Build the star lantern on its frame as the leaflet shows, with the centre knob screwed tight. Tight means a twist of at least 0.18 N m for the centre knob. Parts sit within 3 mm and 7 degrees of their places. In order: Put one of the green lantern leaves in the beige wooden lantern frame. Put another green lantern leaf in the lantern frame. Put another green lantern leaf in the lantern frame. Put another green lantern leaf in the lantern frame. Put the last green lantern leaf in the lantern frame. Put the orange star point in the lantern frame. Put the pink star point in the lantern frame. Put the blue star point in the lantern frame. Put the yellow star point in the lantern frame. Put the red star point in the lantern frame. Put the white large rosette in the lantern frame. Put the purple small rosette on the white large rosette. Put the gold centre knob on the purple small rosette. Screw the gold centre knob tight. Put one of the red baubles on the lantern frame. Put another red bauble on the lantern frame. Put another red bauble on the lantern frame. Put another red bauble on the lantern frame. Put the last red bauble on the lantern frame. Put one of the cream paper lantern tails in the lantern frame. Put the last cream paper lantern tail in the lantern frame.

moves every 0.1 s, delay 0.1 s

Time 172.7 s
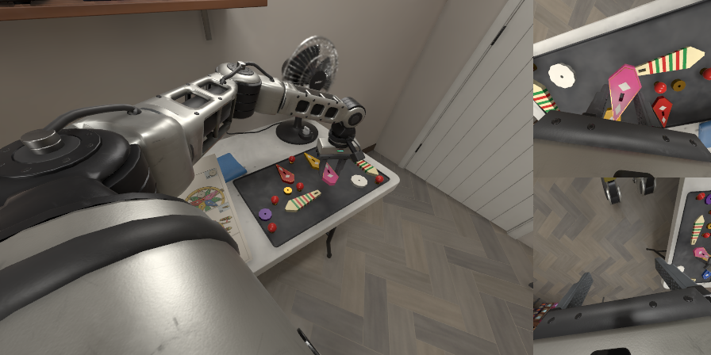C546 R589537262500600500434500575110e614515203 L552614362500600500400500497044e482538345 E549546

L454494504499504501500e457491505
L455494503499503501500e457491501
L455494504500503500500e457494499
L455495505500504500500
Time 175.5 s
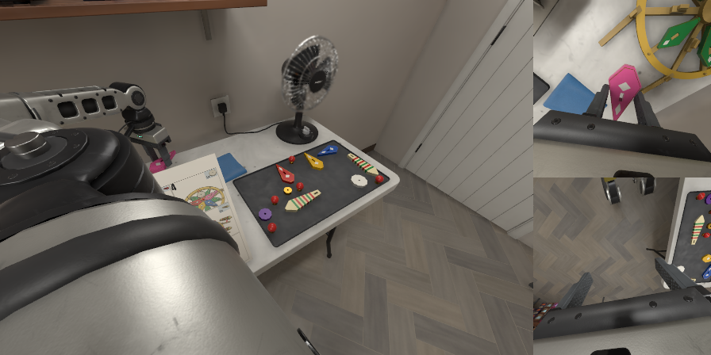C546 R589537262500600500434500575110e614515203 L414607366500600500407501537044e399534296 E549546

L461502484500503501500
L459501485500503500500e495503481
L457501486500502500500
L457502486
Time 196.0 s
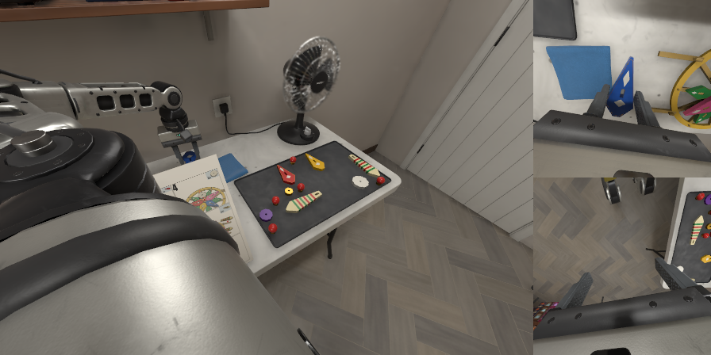C546 R589537262500600500434500575110e614516203 L436608370500600499411500454043e405533309 E549546

L476501491500483501500
L477501490500483501500
L477500489500484500500e492502482
L479499488500484500500
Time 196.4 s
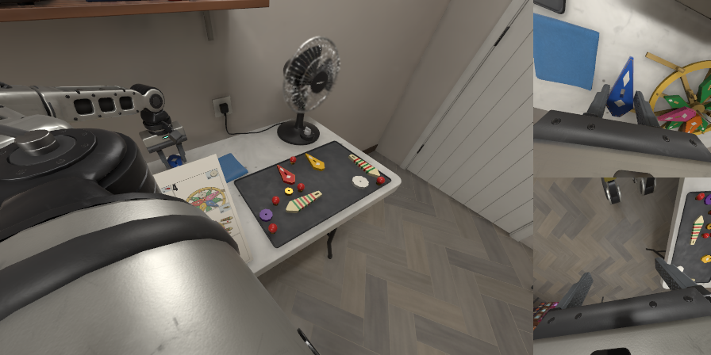C546 R589537262500600500434500575110e614515203 L427608366500600500424500435043e401532302 E549546

L482499487500483500500
L482498488500483500500
L481498488500484500500
L481499487500484500500
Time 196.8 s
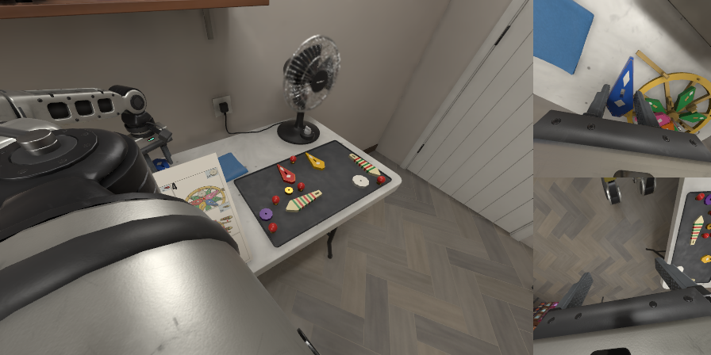C546 R589537262500600500434500575110e614515203 L418606360500600500445500416043e399530294 E549546

L481500486499484500500
L480499485499483500500e495501482
L478499484500483500500
L475500481500484500500
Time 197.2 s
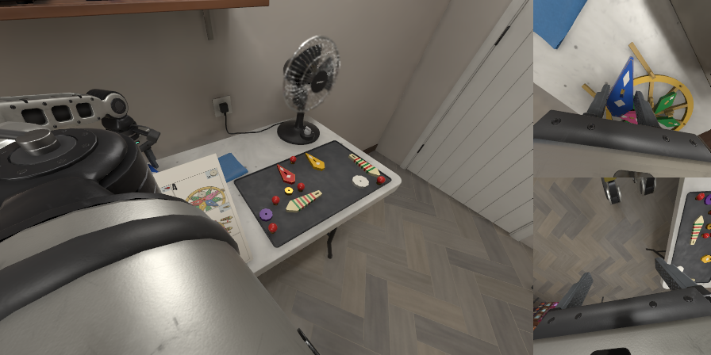C546 R589537262500600500434500575110e614515203 L410607354500600500465500406043e397531286 E549546

L472500478500484501500
L468499477500487501500
L466501476500490500500
L464505477e499503477
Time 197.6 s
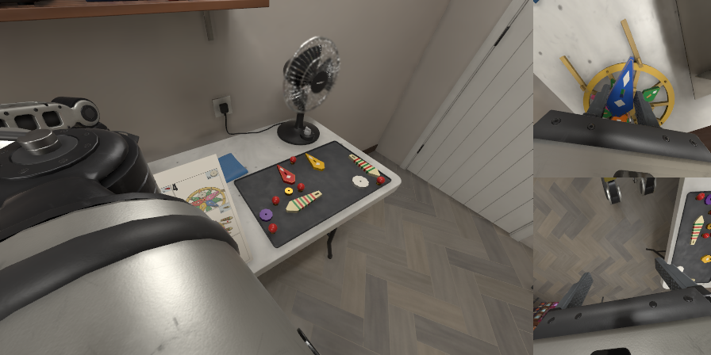C546 R589537262500600500434500575110e614515203 L396607344500600500485500401043e395529276 E549546

L466510479500498500500e499507482
L478516487
L491520495e500503502
L498514499e500500505
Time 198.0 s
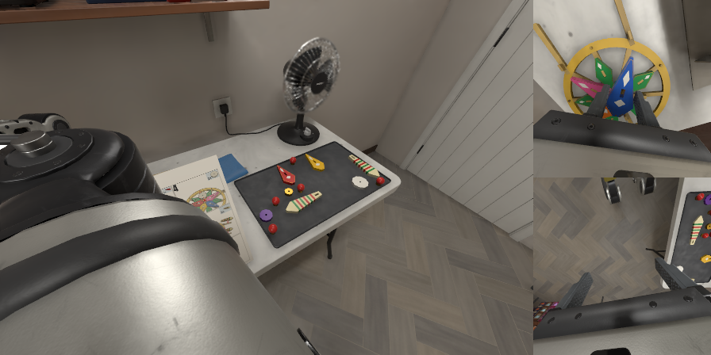C546 R589538262500600500434500575110e614515202 L386615338500600499486499401043e395533272 E549546

hold
hold
hold
hold
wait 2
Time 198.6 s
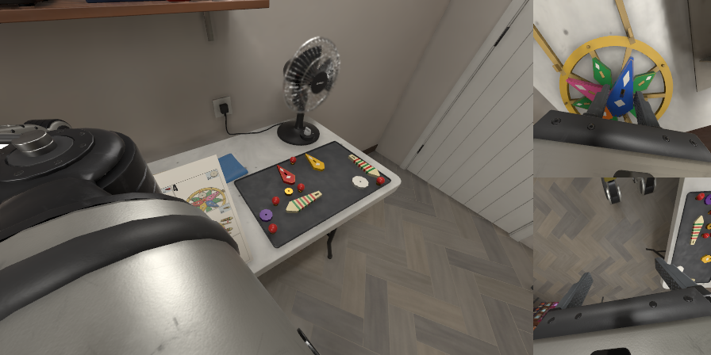C546 R589538262500600500434500575110e614515202 L386615338500600499486500401043e395532272 E549546

L501500500
hold
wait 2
L500502500
Re499500500 L500504500e500496504
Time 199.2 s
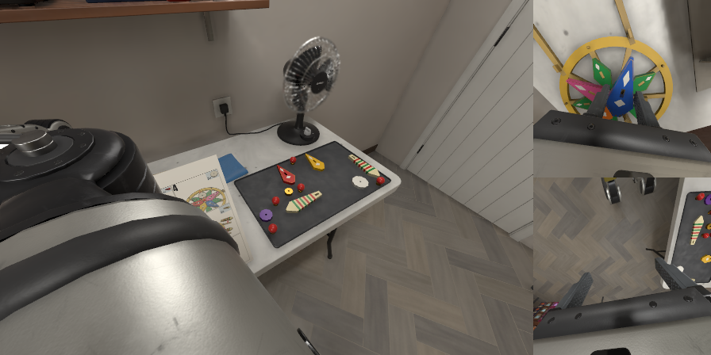C546 R589538262500600500434500575110e614515202 L386615338500600500486500401043e395532272 E549546

L501506501e500495506
L501506501e500496506
Re500502501 L501507500e500498504
L501509499
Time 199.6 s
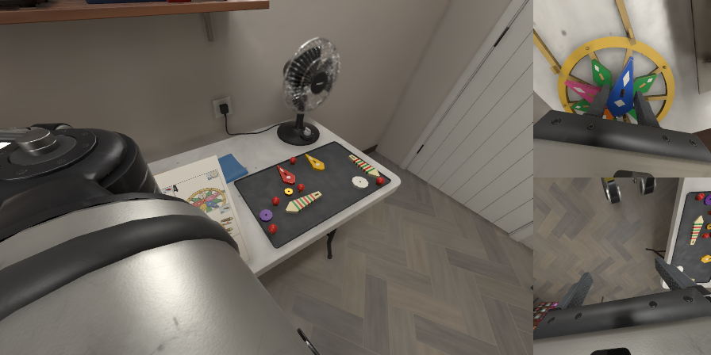C546 R589538262500600500434500575110e614515202 L387618338500600499486499401043e395530275 E549546

L501508500
L500507500
L500508500
L500508500
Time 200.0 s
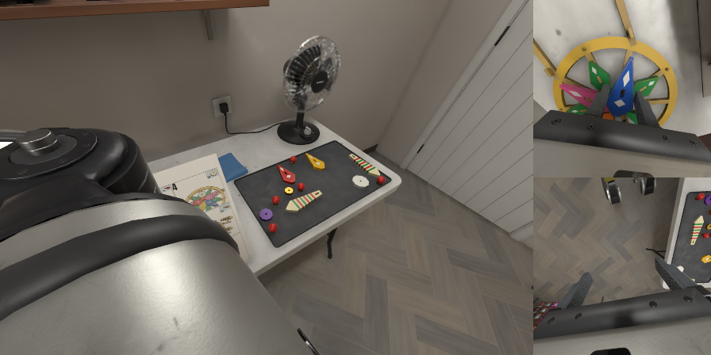C546 R589537262500600500434500575110e614515203 L387621338500600500486500401043e395531275 E549546

L500507500
L501505501
L501503501
hold
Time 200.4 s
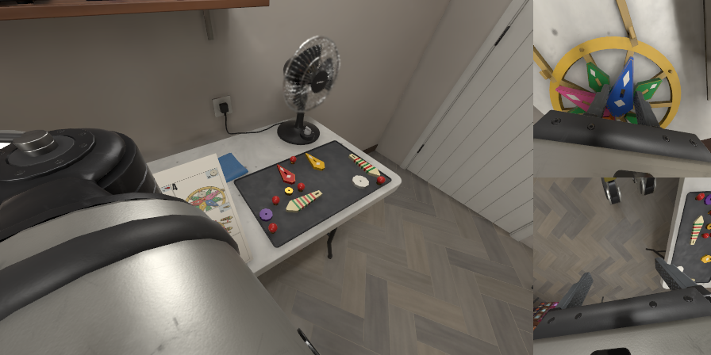C546 R589537262500600500434500575110e614515203 L387623338500600500486500401043e395532276 E549546

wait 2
L499499499
hold
L499499499
hold
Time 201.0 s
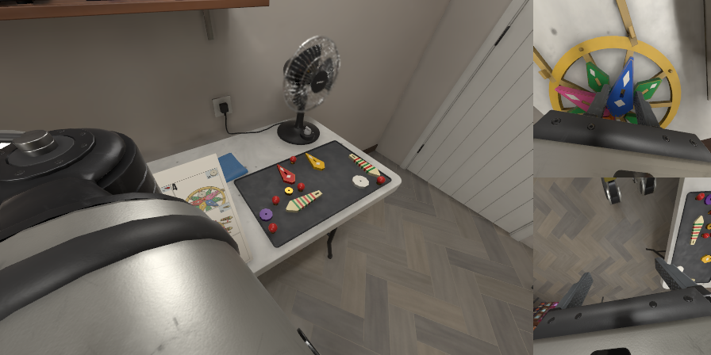C546 R589537262500600500434500575110e614515203 L387623338500600500486500401043e395532276 E549546

L500499500
L500499500
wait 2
L500501500
L500502500
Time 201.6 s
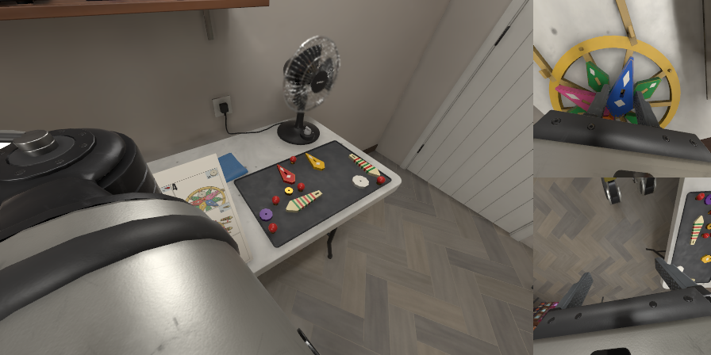C546 R589537262500600500434500575110e614515203 L387623338500600499486499401043e395532276 E549546

L500503500
L500504500
L500505500
L500505500
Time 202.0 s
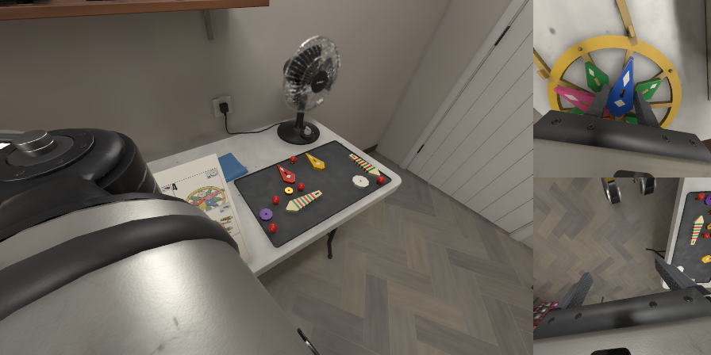C546 R589537262500600500434500575110e614515203 L387625338500600500486500401043e395533276 E549546

L500504500
L500504500
L500505500
L500505500
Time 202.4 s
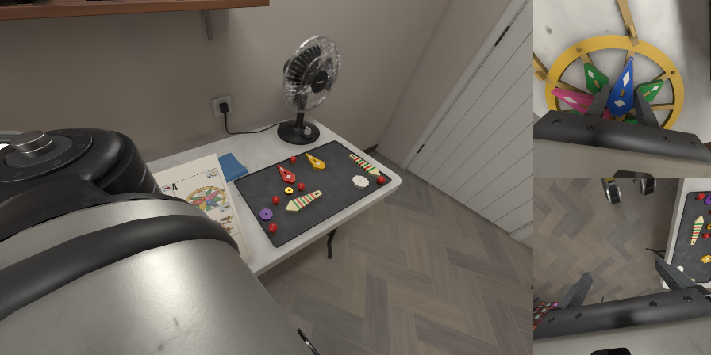C546 R589537262500600500434500575110e614515203 L387627338500600499486500401043e395534277 E549546

L500503500
L500500500
hold
hold
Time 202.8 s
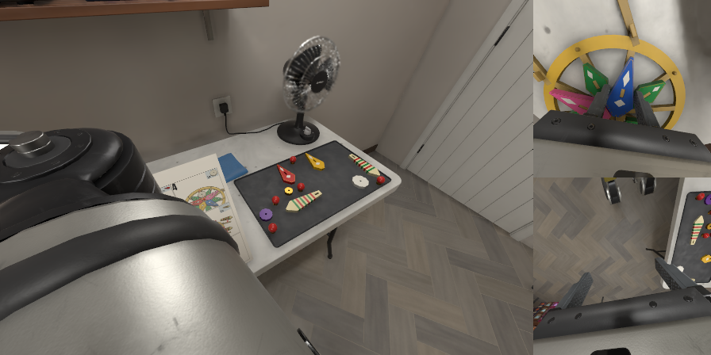C546 R589537262500600500434500575110e614515202 L387627338500600499486499401043e395534277 E549546

hold
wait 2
L501500500500500500514
L501500500500500500510
hold
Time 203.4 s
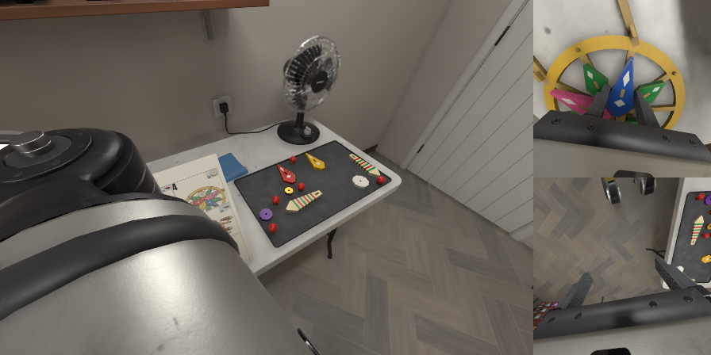C546 R589537262500600500434500575110e614515203 L387627338500600500486500401054e395534277 E549546

hold
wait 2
L499497500
L499493500
L500487500
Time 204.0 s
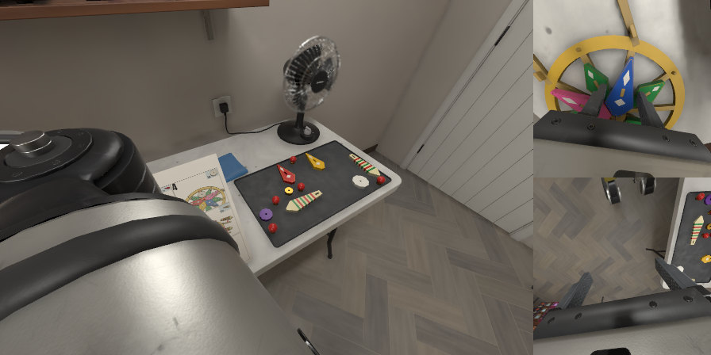C546 R589537262500600500434500575110e614515203 L387625338500600500486500401053e395533277 E549546

L500481501
L500478501
L500477501
L500480501
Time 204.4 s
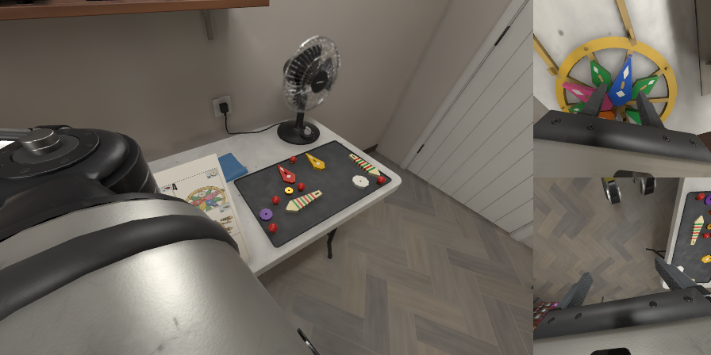C546 R589537262500600500434500575110e614515203 L387616338500600500486500401053e395528275 E549546

L500485500
L500491499
L500496500
hold
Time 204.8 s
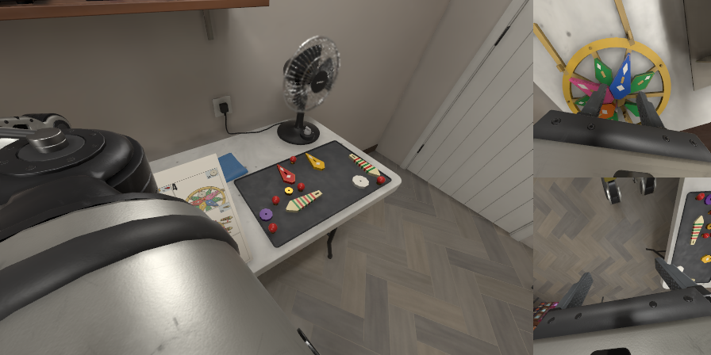C546 R589537262500600500434500575110e614515203 L387611338500600500486500401053e395526273 E549546

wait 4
L500501499
hold
hold
hold
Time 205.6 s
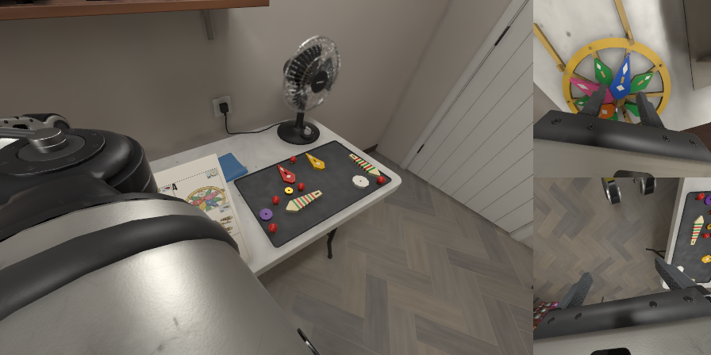C546 R589537262500600500434500575110e614515203 L387612338500600499486499401053e395526273 E549546

B504500497
B517500487
L500500501 B532499476
L502499503 B542499468
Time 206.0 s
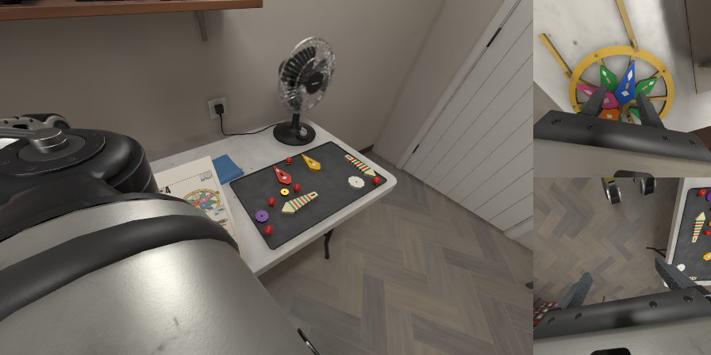C546 R589537262500600500434500575110e612515202 L387612338500600500486500401053e393526271 E549546

B542499468
R500500499 L500500500 B533499476
B516500488
R498499499 L498500498
